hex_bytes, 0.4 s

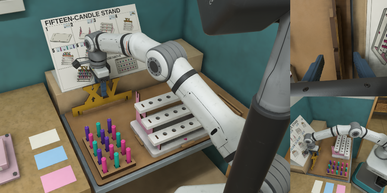R -181 699 958, 0 100 1, -48 -1 88, 58. Base. Camera 1609, 1 61 79, 100 -1 0

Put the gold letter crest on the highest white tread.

8008047FB800800800DCF800800800
